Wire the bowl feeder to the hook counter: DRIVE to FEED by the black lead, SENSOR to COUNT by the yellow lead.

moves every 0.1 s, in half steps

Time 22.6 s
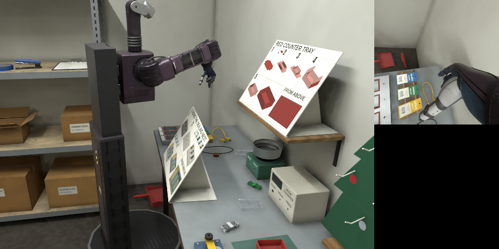C521 R523599681479594473559534573061t513489603i513589604m505536563r492534556l482533550e524542607

hold
hold
hold
hold
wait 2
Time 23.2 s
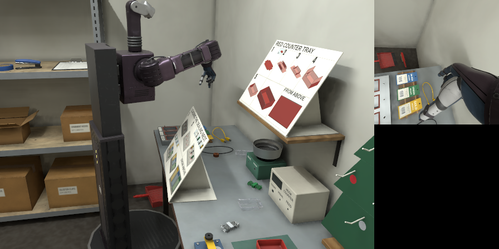C521 R523599682479594473559534573061t513489603i513589604m505536563r492534556l482533550e524542607

R497506493498506499500t500509500i499490499
R495514487498514496500t500514496i499483491
R490524476495524494500t500516489i500484488
R485534465492534490500t500513488i501489489
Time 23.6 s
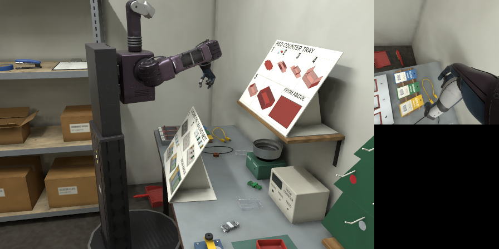C521 R522603678478594473568534565035t513506597i513571595m505536563r492534556l482533550e524542607

R482544456491544489500t500511491i501490495e493482503
R480548452489550488500t501511495i501490498
R478550448488554486500t501509498i501495499e496508509
R476552447488554486500t501504499i501496499e503530510
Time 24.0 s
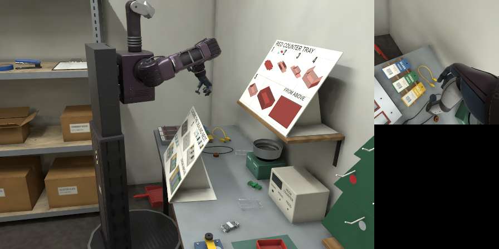C521 R518614668477594474589531534019t514517590i514561591m505536563r492534556l482533550e523540607

R474556447486554488500t500501500i500498500e497524515
R475558446485554490500e487508522
R476556447483554493500t500501500e480502528
R478554448482554495500i500498500m500500499e480506528
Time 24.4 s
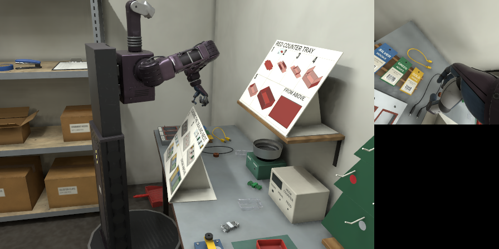C521 R514625657473593474596526494017t514518590i514559591m505536563r492534556l482533550e521544611

R478554448482554497500t500505499i501494498m500500498r500500498l501500499e486516524
R479554446482552497500t500501500i500501500m500501500r500500499l501500500e492526519
R482556446481552499500m500500501r500500501e495530514
R482558446483552500500m500500501r500500501l500500501e499540512
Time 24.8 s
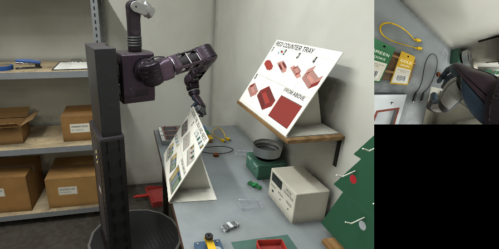C521 R510637645464590474587522456015t514520590i514559591m505537562r492534555l483533550e519548615

R481556447483552503500i500501500e507544500
R479554446482554505500
R481554443484554506500
R481554440486552510500
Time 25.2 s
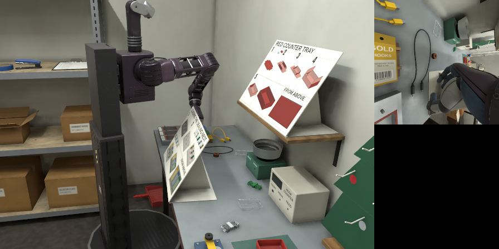C521 R506649634452586480563517424016t514520590i514559591m505537562r492534556l482533550e522558614

R483554441488552511500
R484552447486552510500
R484548452486548510500
R484542457489542509500
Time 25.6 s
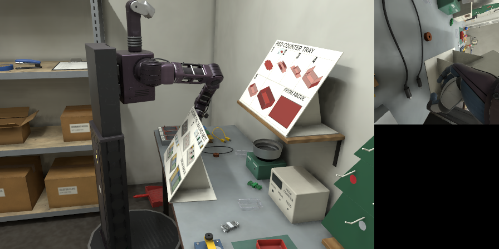C521 R503658624442581490535513407016t514520590i514559591m505537562r492534556l482533550e527570606

R486530468493530507500
R491516481495518504500
R494508491497510500500
hold
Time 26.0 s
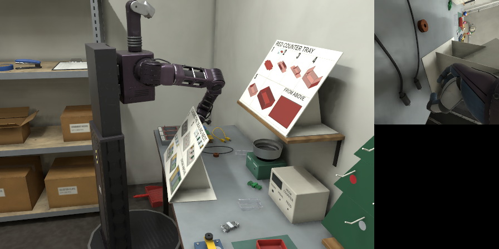C521 R501663619438579497519510402016t514520590i514559591m505537562r492534556l482533550e529574601

R497500500500500500500
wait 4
R499500502
hold
hold
hold
R499510502t500502500i500498500
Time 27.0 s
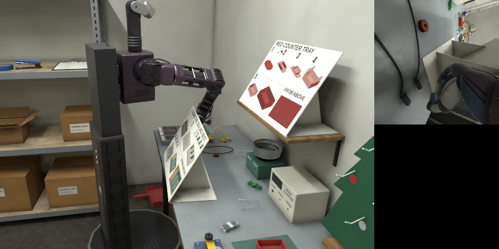C521 R502663620438579496519510402016t514520590i514559591m505537562r492534556l482533550e529575601

R500522503500502500500t501506498i501494498m500500498r500500498l500500499
R502538504t500503499i500498499m500500499r500500499
R502550504500504500500t501507498i501494498m500500498r500500498l500500498
R500548503t500497501i500502501m500500501r500500501l500500501
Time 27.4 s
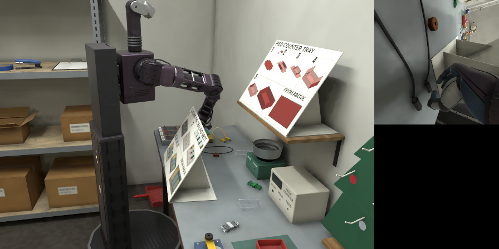C521 R502671620438578497517510402007t515525589i515554590m505536561r492534554l482533549e527581602

R498538503
R496524502i499504502
R497514500
hold
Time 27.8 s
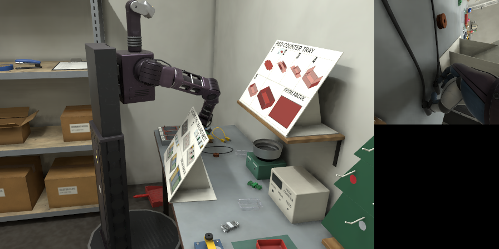C521 R502676621438578498517510402014t514521590i514557591m505536562r492534555l482533550e525586602

hold
hold
hold
Rt501505500i501496500
hold
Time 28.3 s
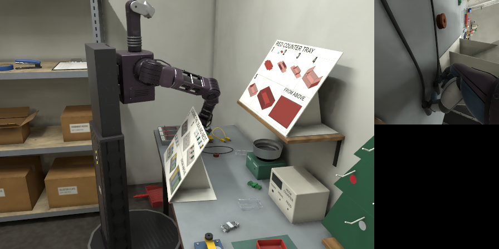C521 R502676620438578498517510402011t514522590i514556591m505536562r492534555l482533550e525586602

Ri501496500
Ri500496501
Rt500502500i500496501
Ri500496501
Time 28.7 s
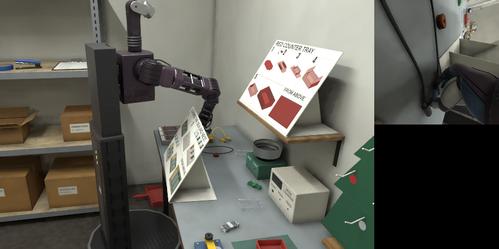C521 R502676620438578498517510402005t514526590i515552591m505536562r492534555l482533550e525586602

Rt500502500i501495500
Rt500502500
Rt500503500i500495500
Rt500500499i500499499
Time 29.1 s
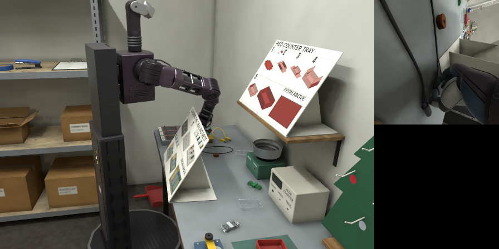C521 R502676620438578497517510402003t514527591i515549592m505536562r492534555l482533550e525586602

Rt501502498i501497498m500500499r500500498l501500498
Rt501505497i501494497m500500497
Rr500500497
Rt500506498i501493498m500500497l501500498
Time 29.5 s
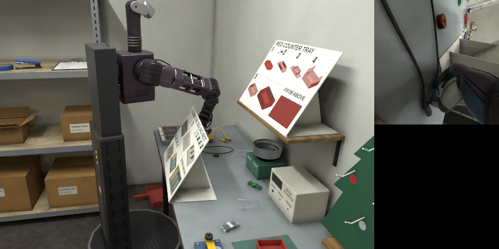C521 R502676620438578497517510402002t515528590i515549591m505536559r492534553l482533548e525586602

Rm500500497r500500498
Rt500507497r500500498l500500498
Rt501508497m500500497r500500498l500500498
Rt501509496i501491496r500500498
